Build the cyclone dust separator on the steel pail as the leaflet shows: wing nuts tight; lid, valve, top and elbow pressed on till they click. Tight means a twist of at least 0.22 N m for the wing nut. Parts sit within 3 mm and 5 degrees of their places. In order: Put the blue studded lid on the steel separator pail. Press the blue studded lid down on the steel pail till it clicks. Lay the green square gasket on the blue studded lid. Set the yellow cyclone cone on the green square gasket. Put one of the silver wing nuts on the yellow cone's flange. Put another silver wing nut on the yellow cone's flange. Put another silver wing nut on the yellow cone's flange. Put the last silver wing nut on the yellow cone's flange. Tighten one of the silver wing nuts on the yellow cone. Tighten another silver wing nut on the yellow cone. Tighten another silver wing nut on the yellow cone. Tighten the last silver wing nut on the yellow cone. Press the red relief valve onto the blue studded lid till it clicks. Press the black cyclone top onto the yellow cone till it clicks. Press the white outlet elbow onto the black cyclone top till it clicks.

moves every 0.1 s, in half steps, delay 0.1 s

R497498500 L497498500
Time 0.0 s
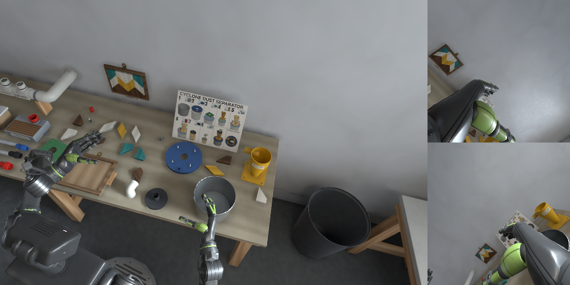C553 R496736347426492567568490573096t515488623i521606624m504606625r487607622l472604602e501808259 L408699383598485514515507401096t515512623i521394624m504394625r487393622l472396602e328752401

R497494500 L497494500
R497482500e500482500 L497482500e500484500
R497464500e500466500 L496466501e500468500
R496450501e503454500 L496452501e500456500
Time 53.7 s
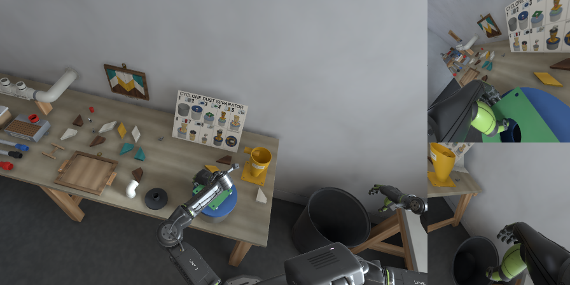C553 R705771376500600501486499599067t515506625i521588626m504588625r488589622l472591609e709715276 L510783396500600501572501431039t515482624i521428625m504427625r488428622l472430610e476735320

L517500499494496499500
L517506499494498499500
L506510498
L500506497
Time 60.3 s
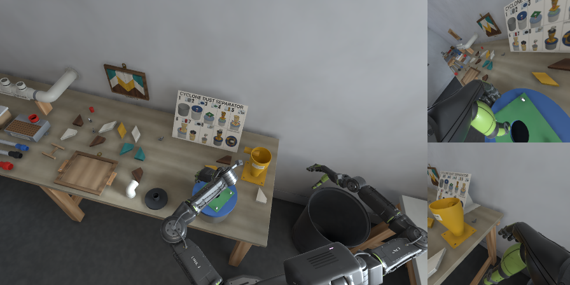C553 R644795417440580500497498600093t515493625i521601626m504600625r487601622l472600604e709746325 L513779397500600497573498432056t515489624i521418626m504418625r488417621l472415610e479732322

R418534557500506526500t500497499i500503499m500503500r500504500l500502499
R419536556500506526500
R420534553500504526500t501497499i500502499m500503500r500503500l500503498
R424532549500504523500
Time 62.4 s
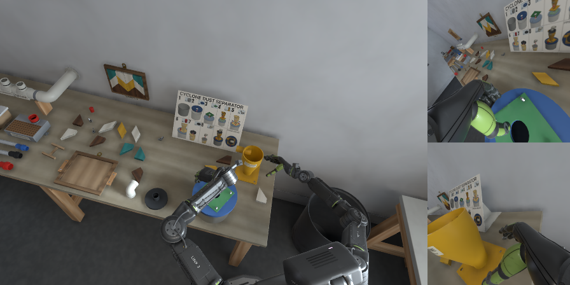C553 R592812442415553500500500600096t515488623i521606624m504606625r487607622l473602604e675776353 L513779397500600497573498432056t515489624i521418626m504418625r488417621l472415610e479732322

R426508497e455496527
R433504496
R443502499
R453500499
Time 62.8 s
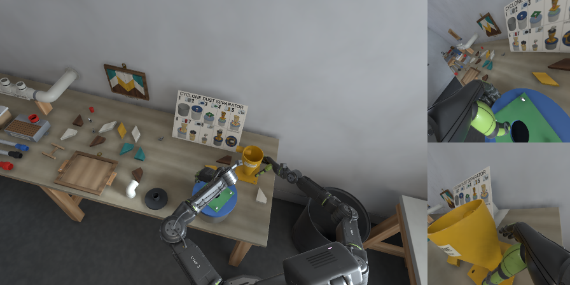C553 R578814442415553500500500600096t515488623i521606624m504606625r487607622l473602604e666776358 L513779397500600497573498432056t515489624i521418626m504418625r488417621l472415610e479732322

R465500497
R482498496
hold
hold
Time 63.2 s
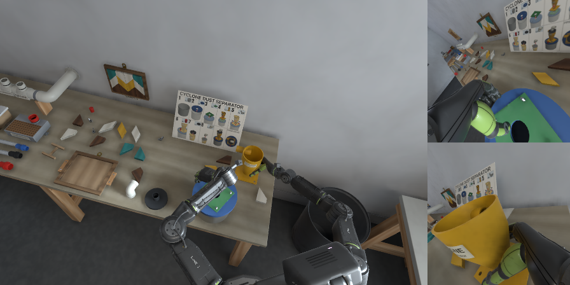C553 R571815443415553500500500600096t515488623i521606624m504606625r487607622l473602604e661776361 L513779397500600497573498432056t515489624i521418626m504418625r488417621l472415610e479732322

Rt500505501i500492501m500494500r500494500l500494503
Rt500511501i500484501m500488500r500488500l500489505
Rt500514501i500485501m500488500r500489500l500489504
Rt500513500i500496500m500488500r500489500l500495502
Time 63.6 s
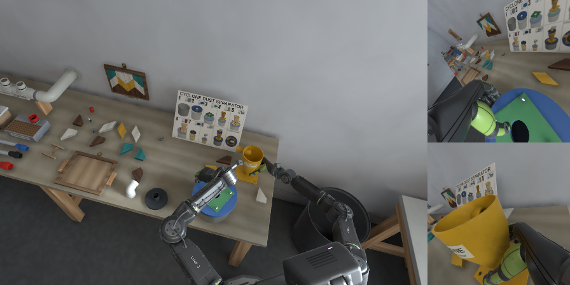C553 R572815443415553500500500600084t515496624i521594625m504597625r487597622l473592608e661776361 L513779397500600497573498432056t515489624i521418626m504418625r488417621l472415610e479732322

Rt500502500i500498500m500501500l499501500
Rt500511501i500492500m501500500l499503499
Rt501525500i499484500m500497500
Rt502536497i499480500m500491500
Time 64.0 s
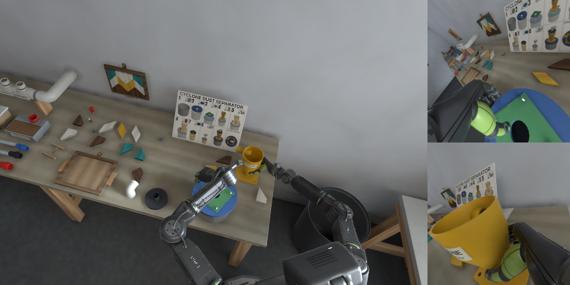C553 R572815443415553500500500600072t515504625i521590625m504593625r487589622l472590609e661776361 L513779397500600497573498432056t515489624i521418626m504418625r488417621l472415610e479732322

hold
Rt502535494i500473498m500491499r500495500l500496500
hold
hold
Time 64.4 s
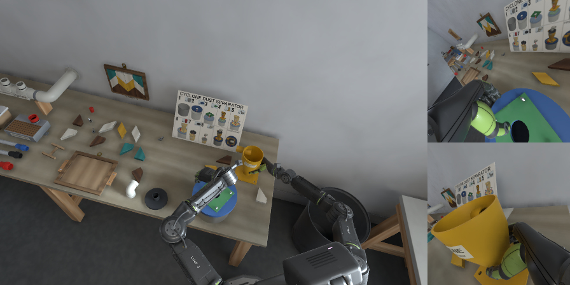C553 R572815443415553500500500600067t515508625i521592625m504589626r487586622l472587609e661776361 L513779397500600497573498432056t515489624i521418626m504418625r488417621l472415610e479732322

Rt502534494
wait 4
R499494496
hold
hold
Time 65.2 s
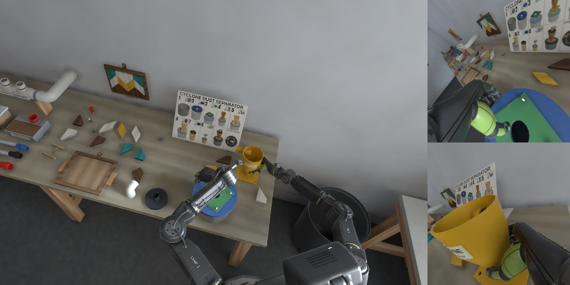C553 R571815443415553500500500600067t515508625i521591625m504589625r487584622l472586609e661776361 L513779397500600497573498432056t515489624i521418626m504418625r488417621l472415610e479732322

hold
R499478496 L487486493
R498456494 L470474488
R491432489500502500500 L452458482
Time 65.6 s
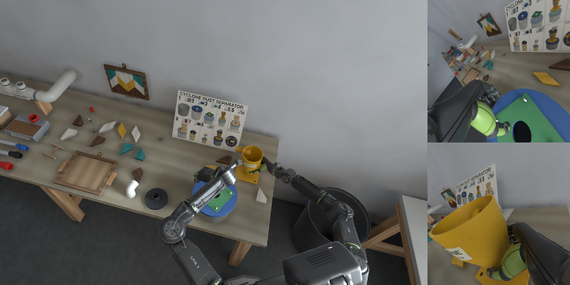C553 R571813443415553500500500600067t513508625i521591625m504589625r487584622l472586609e662776361 L511777396500600497573498432056t515489624i521418626m504418625r488417621l472415610e479732322

R481416482500504500500t505533495i499474498m500492499 L440448479
R467406475501506502500 L429440474
R458404469501510502500 L423436474e467474455
R452408464500512500500 L421432473e471474457
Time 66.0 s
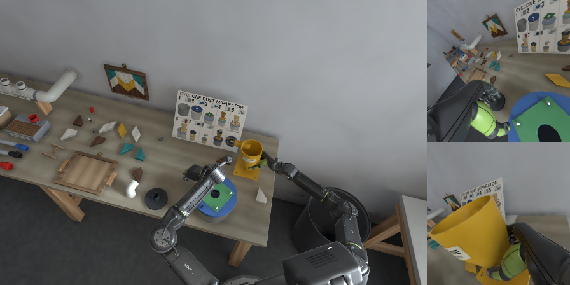C553 R567796439415553504504500600067t514507625i520591625m504589625r487584622l472586609e664772361 L498766392500600497573498432056t515489624i521418626m504418625r488417621l472415610e472729314

R451410460500514500500 L423434474e475478459
R447418452500516503500t504534494 L430440476e480482465
R444424445500516503500 L441448480
R440430440500516500500e447496516 L458462485
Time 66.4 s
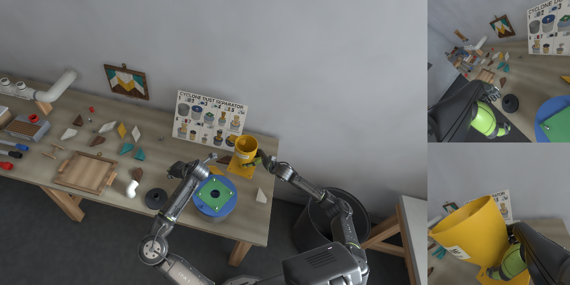C553 R556778431416553514516500599067t514507625i520591625m504589625r487584622l472586609e659772363 L482753388500600497573498432056t515489624i521418626m504418625r488417621l472415610e466723305

R436436435500516500500e436490519 L473474488
R436448431500516500500t504532495i500475498m500493499e430492517 L488486494
R435456424500516500500t504530496e421494513 L498494497
R435472421500516500500t504528497i500477499m500494500e417498507
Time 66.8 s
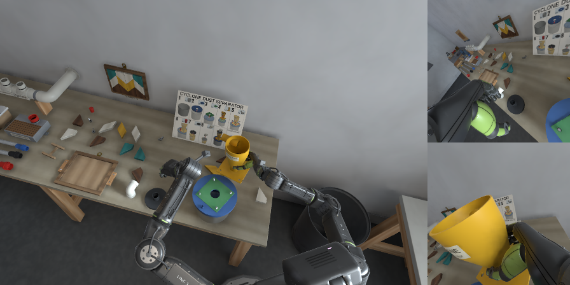C553 R543765418419553525529500596067t514507625i520591625m503589625r487584622l472586609e647771367 L476749386500600497573498432056t515489624i521418626m504418625r488417621l472415610e465722302

R436486418500514500500t504527497e416500500
R438502414500510500500i500478499m501495500e418508493
R442512413500508500500e423512487
R450520420500508500500t503529497i500477499e431514483
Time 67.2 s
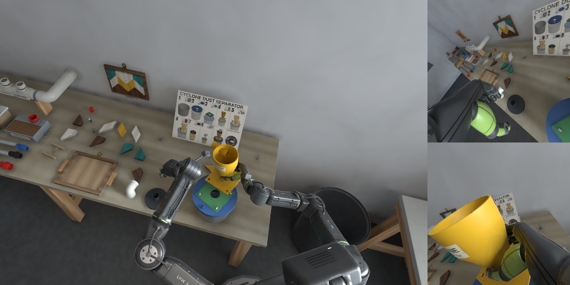C553 R530763401422553533538500592068t515507625i520591625m504588625r487584622l472586609e629771367 L476749386500600497573498432056t515489624i521418626m504418625r488417621l472415610e465722302

R458520434501506502500
R471518454500504500500
R484510470t503531496i500476499m500494500
R495502484t503534494i500475498m500493499
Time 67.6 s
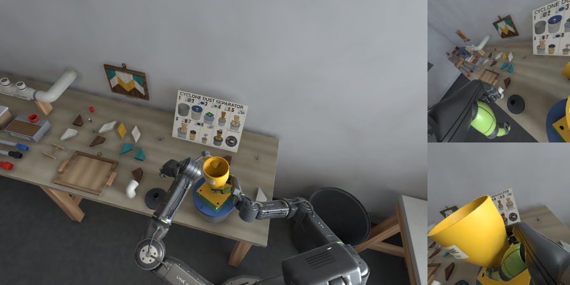C553 R521767388423553536542500591068t515507625i521591625m504588625r487584622l472586609e616774363 L476749386500600497573498432056t515489624i521418626m504418625r488417621l472415610e465722302

R499498493t504537493i500472497m500491499r500498500l500498500
Rt504536493
R503498498t504534494i499473498
Rt504532495i499476498m500492500
R503496498t504529496i500478499m500493500
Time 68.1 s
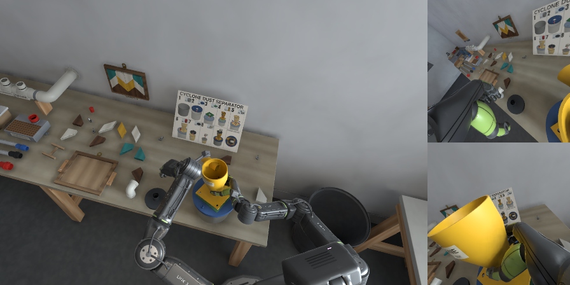C553 R521768387423553536542500591067t514507625i521591625m504588625r487582622l472584609e615774363 L476749386500600497573498432056t515489624i521418626m504418625r488417621l472415610e465722302

Rt503526497i500480499m500494500
Rt503523498i500481500m500495500
R504496499t503522498 L506496498
R506496501t503521498i500481499 L509496498
Rt502523498i500480499
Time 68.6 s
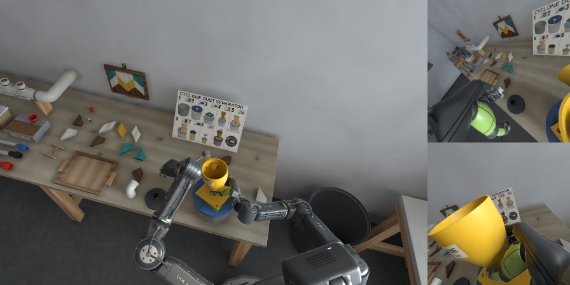C553 R521768387423553536542500591068t515506625i521591625m504588625r487582622l472584609e615774363 L476749386500600497573498432056t515489624i521418626m504418625r488417621l472415610e465722302

Rt502525498i500479499
Rt502525498i500480499
hold
R503498498503502500500t503526498
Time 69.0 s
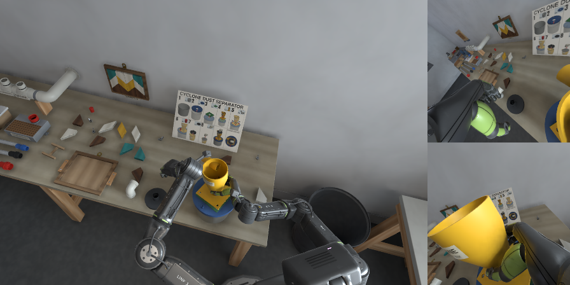C553 R521768387423553536542500591068t515506624i521590625m504588625r487582622l472584609e615774363 L477749386500600497573498432056t515489624i521418626m504418625r488417621l472415610e465722302

R503504498504502502500
R502506496504502502500
R503502498t503527497i500479499
R503500498t503528497i500478499
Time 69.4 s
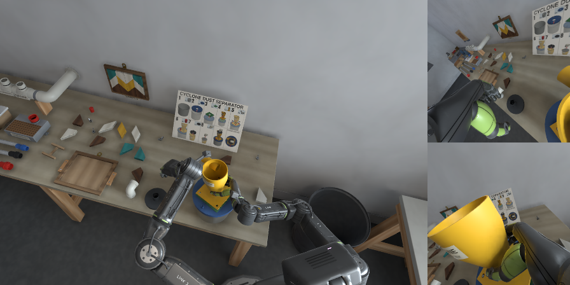C553 R521769387423552538543498590068t515506625i521590625m504588625r487582622l472584609e615775362 L477749386500600497573498432056t515489624i521418626m504418625r488417621l472415610e465722302

hold
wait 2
R503496498
R502496496500502500500
R502498496
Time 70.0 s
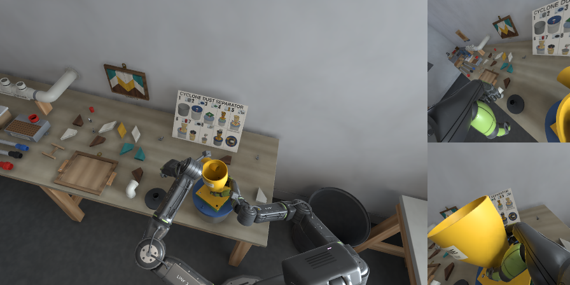C553 R521770387423552538543498590068t514506625i521590625m504588625r487582622l472584609e615776362 L477749386500600497573498432056t515489624i521418626m504418625r488417621l472415610e465722302

R502500496
R503502498
R503502498
R504502499
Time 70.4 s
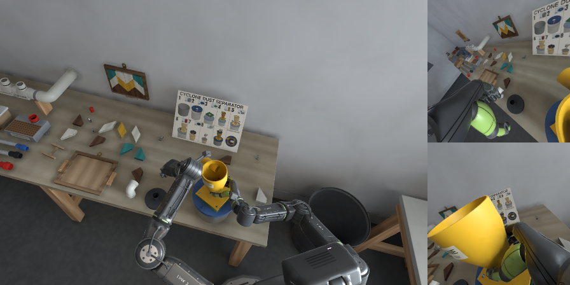C553 R521770387424552539544498590068t514506625i521590625m504588625r487582622l472584609e614776362 L477749386500600497573498432056t515489624i521418626m504418625r488417621l472415610e465722302

R504502499
R504504499
R503504498
R503504498e501498502
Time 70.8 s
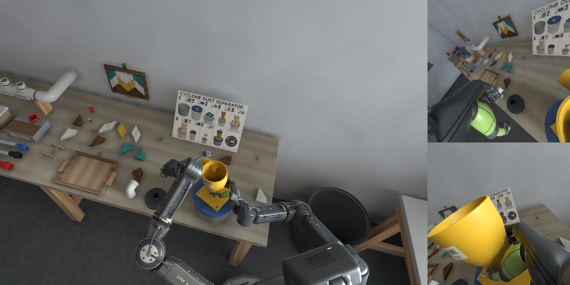C553 R521772387424552539544498590068t514506625i521590625m504588625r487582622l472584609e615777362 L477749386500600497573498432056t515489624i521418626m504418625r488417621l472415610e465722302

R502504499e501498502
R502506499e503500500
R502508499
R499508498
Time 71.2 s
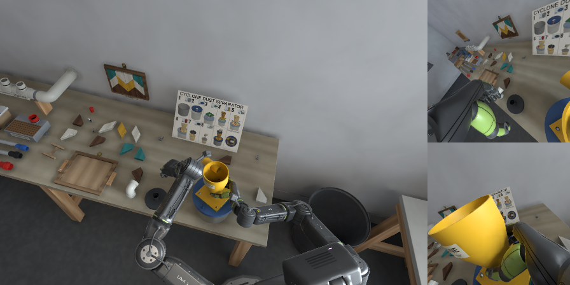C553 R521773387424552539544498590068t516506625i521590625m504588625r487582622l472584609e616777362 L477749386500600497573498432056t515489624i521418626m504418625r488417621l472415610e465722302

R499506498502500499500
R500496500500500500500
R500496500500500500500
hold
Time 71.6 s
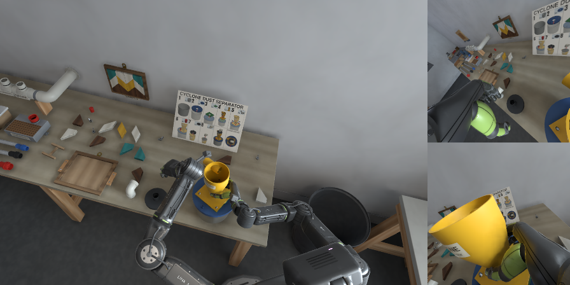C553 R521773387423551538544498590068t516506625i521590625m504588626r487582622l472584609e616777362 L477749386500600497573498432056t515489624i521418626m504418625r488417621l472415610e465722302

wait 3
R499500498t501517499i500487500m500497500
Rt500503500i500498500m500499500
Rt500498500i500502500m500502500r500502500l500502500
Rt500496500i500503500m500504500r500504500l500504500
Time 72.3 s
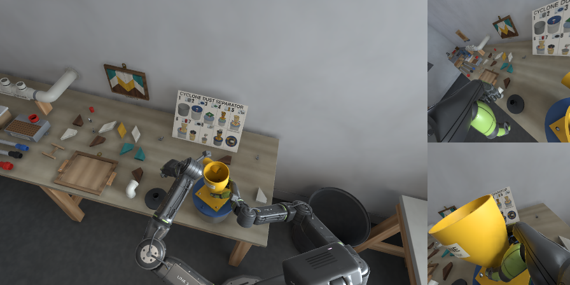C553 R521773387423551539544498590069t516505624i521591625m504588626r487582622l472584609e616777362 L477749386500600497573498432056t515489624i521418626m504418625r488417621l472415610e465722302

Rt500492500i500507500m500508500r500512500l500510498
Rt500484498i500512499m500517499r500520500l500518493
Rt500485498i500511499m500514500
Rt500492499i500505500r500510499
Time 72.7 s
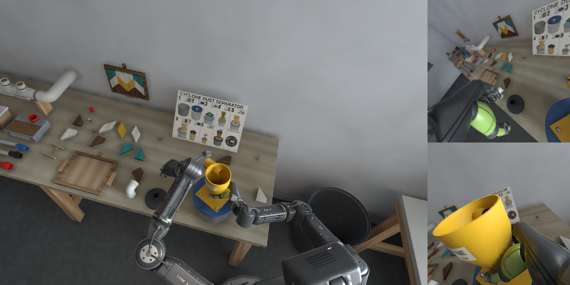C553 R521773387423551539544498590089t515495624i521600625m503598626r487596623l472596606e616777362 L477749386500600497573498432056t515489624i521418626m504418625r488417621l472415610e465722302

Ri501502500r500505499l500502499
hold
hold
hold
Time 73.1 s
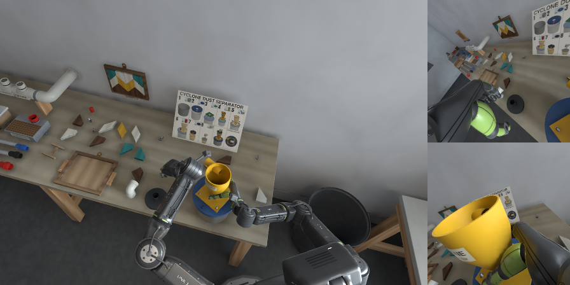C553 R521773387423551539544498590096t515487623i521607624m503607626r487607621l472605602e616777362 L477749386500600497573498432056t515489624i521418626m504418625r488417621l472415610e465722302

R506496495i500499500
R520494490
R536492482
R551490475
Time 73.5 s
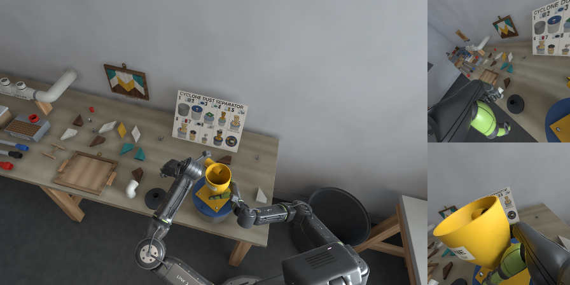C553 R522773386423551539544498590096t515488623i521606624m503607626r487607621l472604602e617778362 L477749386500600497573498432056t515489624i521418626m504418625r488417621l472415610e465722302

R561488470
R561488470e538502506
R553490474
R540492479
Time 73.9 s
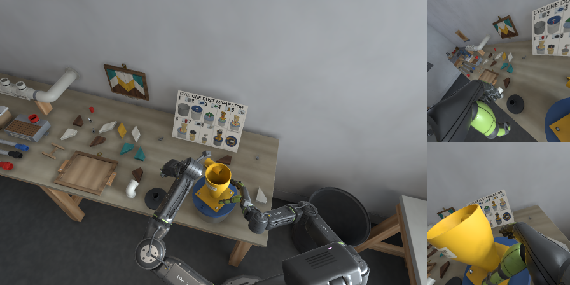C553 R534771380423551539544498590096t515488623i521606624m503607626r487607621l472604602e624779362 L477749386500600497573498432056t515489624i521418626m504418625r488417621l472415610e465722302

R526496487
R512496493
hold
R503496498
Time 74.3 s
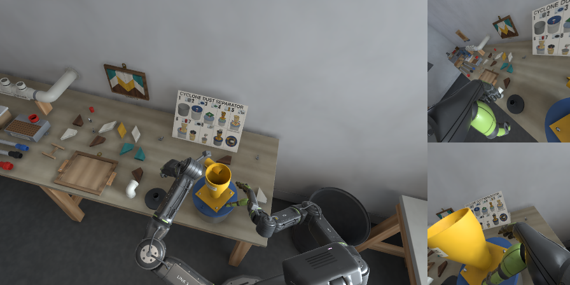C553 R539770377423551539544498590096t515488623i521606624m503607626r487607621l472604602e628780363 L477749386500600497573498432056t515489624i521418626m504418625r488417621l472415610e465722302

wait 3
Lt500502500i500497500m500499500
Lt500508501i501490501m500494501r500511497l500503500
Lt500516500i502486501m501486501r501530484l503525496
Lt500519499i503482499m502481500r502540460l507544477
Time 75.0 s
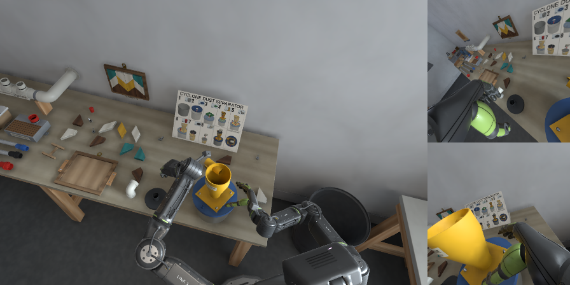C553 R540770377423551539544498590096t515488623i521606624m503607626r487607621l472604602e628780363 L477749386500600497573498432062t515492625i521414626m504416626r488420621l472416610e465722302

Lt500515498i502489499m502483499r502527454l506539456
Li501492498r502511469l503516459
Lr501501488l500501478
Ll500498493
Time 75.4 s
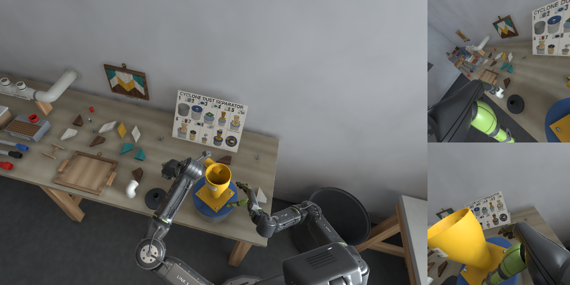C553 R540770377423551539544498590096t515488623i521606624m503607626r487607621l472604602e628780363 L477749386500600497573498432096t515511623i524396625m506395626r490460573l479462568e465722302

Lr500499495l500500496
Li499500500m500504500
Li496500500m499521496r500500498
Li494500500m499548481
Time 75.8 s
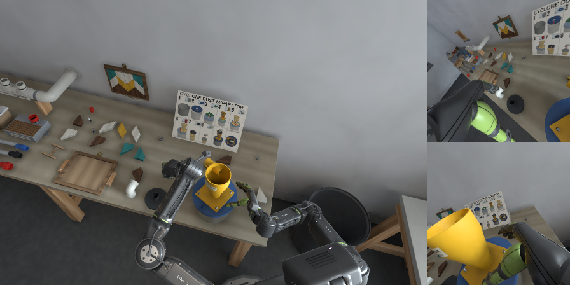C553 R540770377423551539544498590096t515488623i521606624m503607626r487607621l472604602e628780363 L477749386500600497573498432096t515512623i524394624m506395625r490460567l479461560e465722302

Li493500500m500553459
Lm501535456
Lm501513472
hold
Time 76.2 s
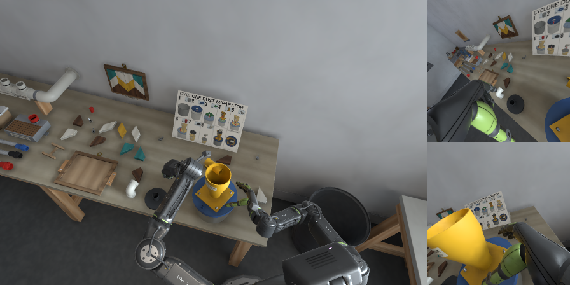C553 R540770377423551539544498590096t515488623i521606624m503607626r487607621l472604602e628780363 L477749386500600497573498432073t515512623i516395624m506454586r490460567l479461560e465722302

Lm500501496
hold
R503484500
R503466500500498497500
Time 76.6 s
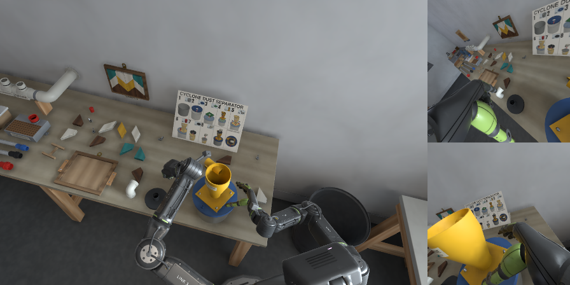C553 R540770377423551539544498590096t515488623i521606624m503607626r487607621l472604602e628780363 L477749386500600497573498432071t515512623i515396624m506457575r490460567l479461560e465722302

R500442500500494497500e487466516
R498422501499492498500e483452521
R500406503498488497500e491424530
R501398502498484494500e507394538
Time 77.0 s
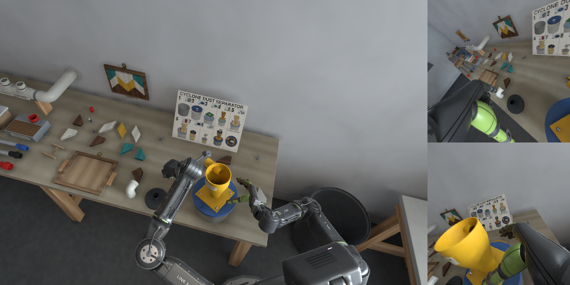C553 R539759378423553536541498591096t515488623i521606624m503607626r487607621l472604602e625773366 L477749386500600497573498432071t515512623i515396624m506457574r490460567l479461560e465722302

R504400502497478492500e516400530
R506406501494472489500e514426517
R506418498496470488500e513446510
R505430496497470490500
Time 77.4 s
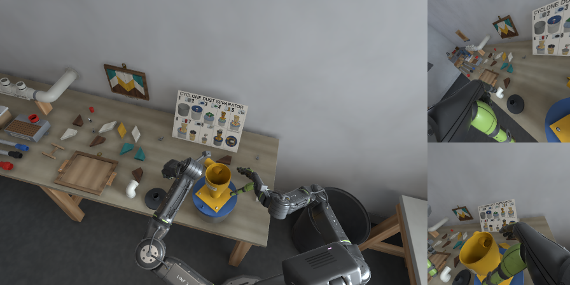C553 R539739378422559522526498597096t515488623i521606624m503607626r487607621l472604602e627754372 L477749386500600497573498432071t515512623i515396624m506457574r490460567l479461560e465722302

R504452499497476492500
R504468499498482494500
R504480499
R504490499500496500500
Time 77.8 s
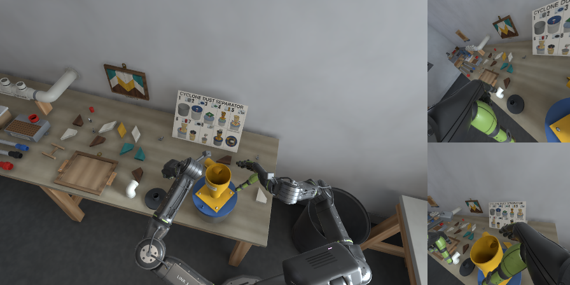C553 R539729377424564506508499600096t515488623i521606624m503607626r487607621l472604602e628747373 L477749386500600497573498432071t515512623i515396624m506457574r490460567l479461560e465722302

R503496498
R503498498500500500500
hold
R502498499
hold
